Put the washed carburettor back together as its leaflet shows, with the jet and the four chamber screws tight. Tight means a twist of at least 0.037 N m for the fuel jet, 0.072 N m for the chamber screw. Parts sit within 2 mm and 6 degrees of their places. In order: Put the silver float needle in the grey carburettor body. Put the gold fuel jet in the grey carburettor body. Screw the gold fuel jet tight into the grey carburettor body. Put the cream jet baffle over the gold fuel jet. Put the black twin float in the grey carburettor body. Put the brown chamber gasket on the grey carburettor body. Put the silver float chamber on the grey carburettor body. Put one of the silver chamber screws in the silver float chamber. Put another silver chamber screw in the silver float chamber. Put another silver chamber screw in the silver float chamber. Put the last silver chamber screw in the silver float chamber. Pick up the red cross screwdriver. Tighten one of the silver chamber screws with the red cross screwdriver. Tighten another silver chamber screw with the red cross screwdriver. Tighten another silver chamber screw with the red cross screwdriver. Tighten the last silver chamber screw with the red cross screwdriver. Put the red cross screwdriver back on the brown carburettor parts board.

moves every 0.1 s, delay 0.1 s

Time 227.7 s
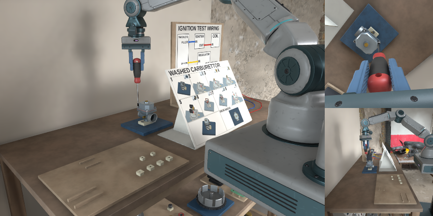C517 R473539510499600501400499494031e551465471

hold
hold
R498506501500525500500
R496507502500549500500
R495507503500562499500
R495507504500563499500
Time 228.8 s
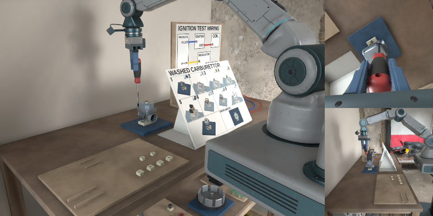C517 R470539512501600501478499597031e542464464

R501506505500564500500
R502507505500564500500
R503507505500564500500
R504507503500564500500
R504507502500564500500
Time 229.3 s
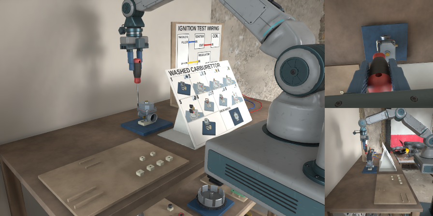C517 R472539515501600499577500564031e538463461

R505507500500563500500
R505507499500563500500
R504507499500564500500
R504507498500564500500
R503507498500564500500e494496489
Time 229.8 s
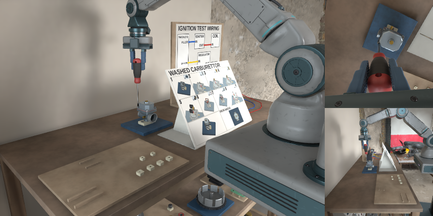C517 R475539514499600499588500452031e535459454

R503507497500564500500e494496489
R502507497500564500500
R501505496500560500500
R500500497500540499500
R500494499500513499500
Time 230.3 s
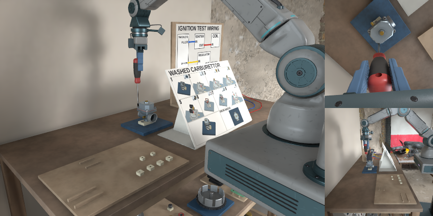C517 R476539512498600499510499400031e533457449

R500493502500480499500
R500494504501454500500
R498499505500441500500
R497500505500438500500
R496501504500438500500
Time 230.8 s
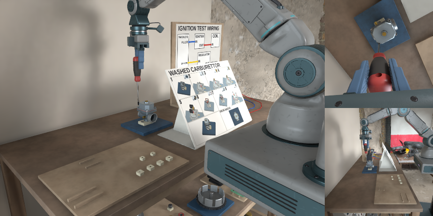C517 R476537513499600499547500411031e534457451

R496500502500437500500
R495500501500437500500
R495500501500438500500
R495500500500438500500
R496500498500438500500e507505512
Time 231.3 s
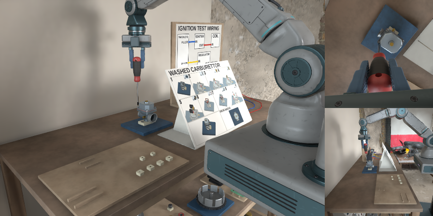C517 R473538515501600499599500512031e537461458

R496499497500437500500
R497499497500438500500
R497500496500438500500
R497501496500438499500
R499500495500437499500
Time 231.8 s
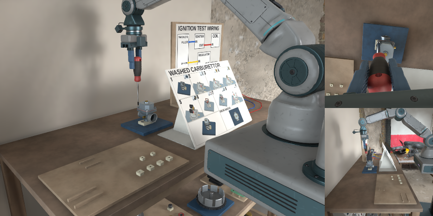C517 R471538514501600500545500589031e540462462

R499499495500437500500
R501499495500438500500
R502500495500438500500e513501509
R503500496500438500500e515502510
R504500496500437500500
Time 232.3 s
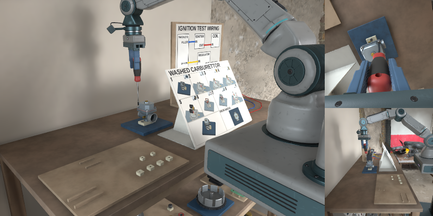C517 R471538511501600501441499581031e544463465

R505500497500437500500
R505501498500442500500
R504506499500462500500
R502510499
R500508499500497500500
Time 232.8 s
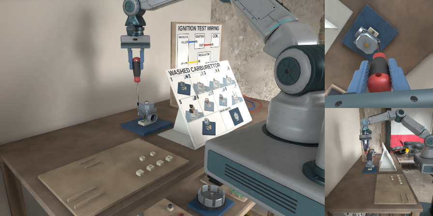C517 R473539509499600502400499495031e551464470

hold
hold
R498507501499525500500
R496508501499549500500
R494507502499563500500
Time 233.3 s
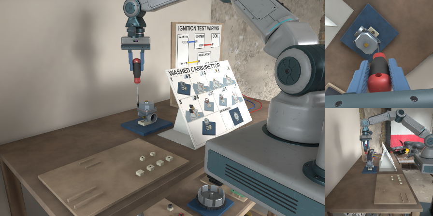C517 R472539509499600502401499515031e549464468

R495507503499564500500
R496507504499564500500e487502495
R497507504499563500500e489503496
R498508505499564500500
R499508505499564500500
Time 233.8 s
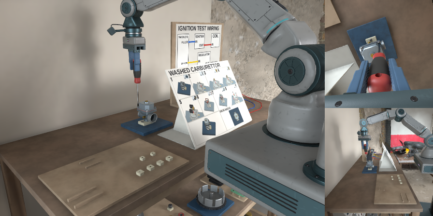C517 R470539512501600501467499594031e542463464

R501508505500564500500
R502508505500564500500
R503508505499564500500
R503508505499564500500
R504507504499564500500
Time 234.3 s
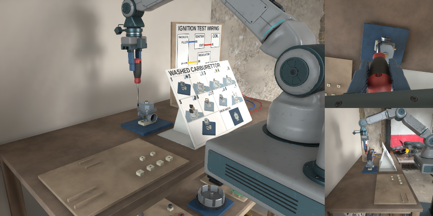C517 R472539514500600500569500572031e538463460

R504507502500564499500
R505507501500563499500
R505507500500563499500
R505507499500564500500e496494491
R504507497500564500500
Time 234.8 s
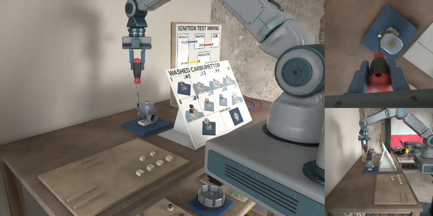C517 R474539515500600499599500483031e536460456

R503506497500564500500
R502506496500564499500
R501506496500564499500
R501506495500560500500
R501500497500540500500
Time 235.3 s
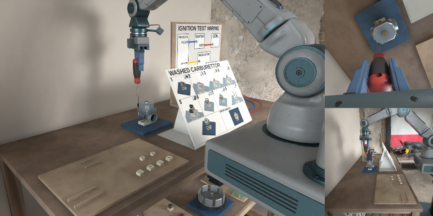C517 R476539512499600499530500405031e533457450

R501494499500513500500
R500493502500480499500
R499494504500454500500
R498499505500441500500
R497501505500438500500
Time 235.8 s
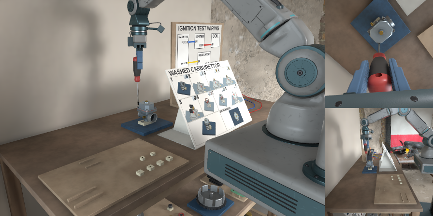C517 R476537512499600500527500404031e533457449

R496500504500438500500
R496500503500437500500
R495501502500437500500
R495501501500438500500e507507514
R495500499500438500500
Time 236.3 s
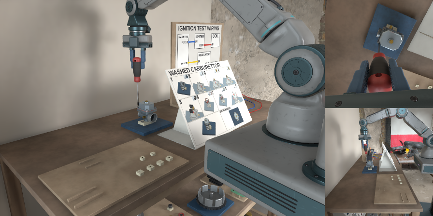C517 R474538515500600499600500490031e536460457

R495500498500438500500
R495500497500438500500
R496499496500438500500
R497500495500437500500
R498500495500437500500
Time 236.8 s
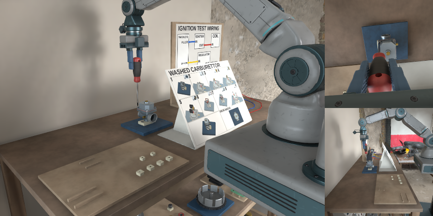C517 R471538514501600500564500577031e539462461

R499500495500438499500
R501499495500438500500
R502499495500438500500
R502499496500437500500e514501509
R503500497500437500500e514503511
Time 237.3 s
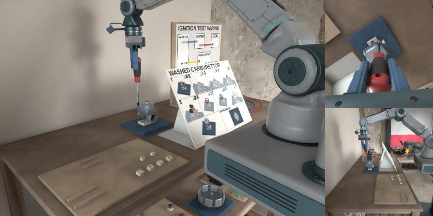C517 R471538511501600501461499592031e543462464

R504500498500438500500
R505500498500438500500
R505500498500442500500
R504505499500462500500
R503508500500484500500
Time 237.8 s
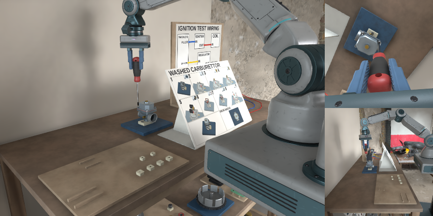C517 R472538510500600501400500509031e549464469

R501507500
hold
hold
R498505501500525500500
R496507501500549500500
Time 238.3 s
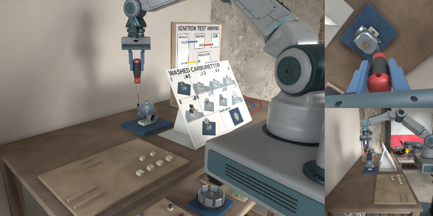C517 R473539510499600501400499496031e550464469

R494507502500562499500
R494507503499564499500e485502493
R496507505499564500500e487503495
R497508505500564501500e488502494
R498507505500564500500e488502494
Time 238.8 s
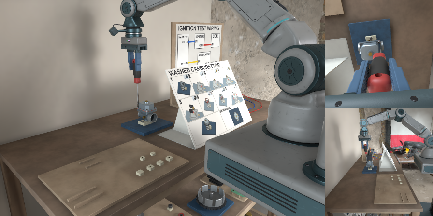C517 R471539511500600501439499579031e544463466

R499507506500564500500
R500507506500563500500
R502508506500563500500
R502508505500564500500
R503508504500564500500
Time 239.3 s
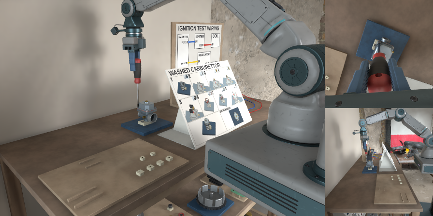C517 R471539514501600500542500591031e539463462

R504508503500564500500
R504508502500564500500
R504508501500564499500
R504508500500564499500
R505508498500564500500
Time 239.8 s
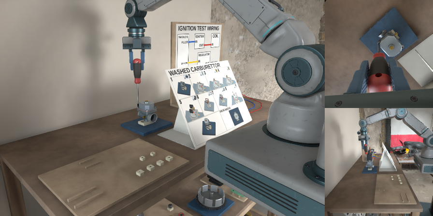C517 R474539515500600499600500493031e535461456

R505508497500564500500
R504508496500563500500
R502508496499563499500e492497489
R501508495499564499500e491498489
R500507495499560499500
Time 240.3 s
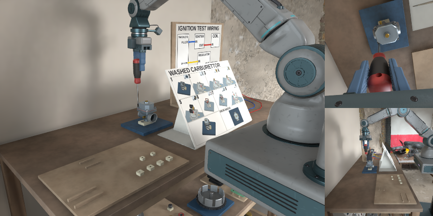C517 R476540513498600500550501413031e533457451

R499501497500540499500
R498495500500513499500
R499494503499480500500
R499494504500454501500
R499498504500441500500
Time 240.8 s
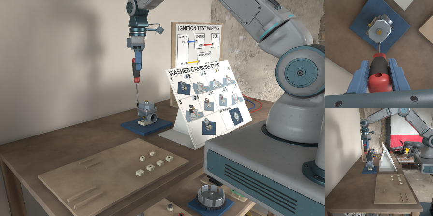C517 R475538512499600499516499401031e532457449

R496499505500438500500
R496500504500438500500
R497500503500438500500
R497500501500437500500
R495500501500437500500
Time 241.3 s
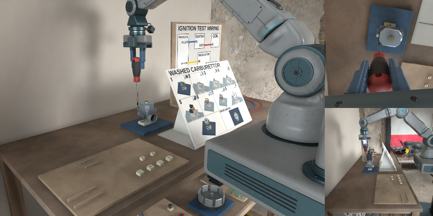C517 R474538514500600499591500458031e535459454

R495501500500438500500
R496501499500438500500
R496500497500438500500
R496500496500437500500e507504510
R497501496500437500500e508504510
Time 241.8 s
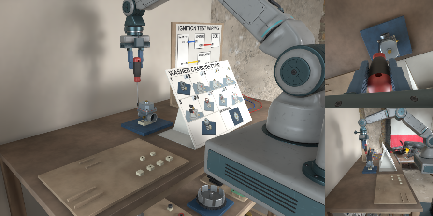C517 R471538514501600500572500570031e538462460

R498501496500438500500e508503509
R499500495500438500500e508501507
R499499494500438500500e509500507
R501499494500438500500e511500507
R503500495500438500500
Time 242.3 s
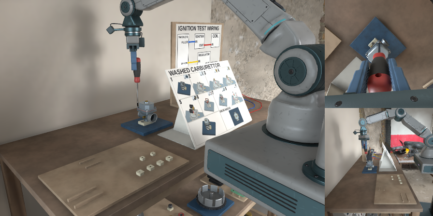C517 R470538512501600501481499598031e541463464

R505500496501437500500
R505499497500437500500
R505499498500437500500
R505501499500442500500
R503506500500462500500
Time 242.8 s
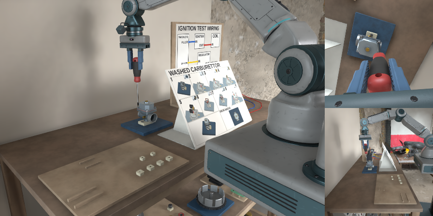C517 R472538510500600501402499518031e549463468

R502510499
R500509499500497500500
hold
hold
hold
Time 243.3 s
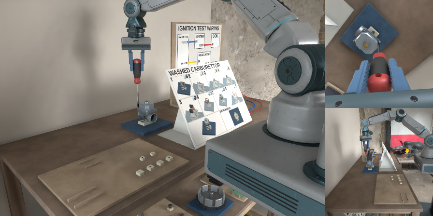C517 R473540509499600502400499494031e550464469

R497507500499525500500
R495508501499549500500
R494508502499563500500e486501493
R495507503499564500500e487502494
R496508504499564500500e487502494
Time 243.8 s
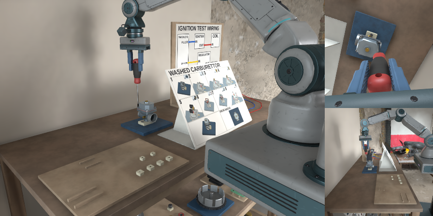C517 R471540510500600502411499545031e546463467

R497508505499563500500e487502494
R498507505500563500500e488501494
R500507506500564500500
R501507506500564500500
R501508505500564500500
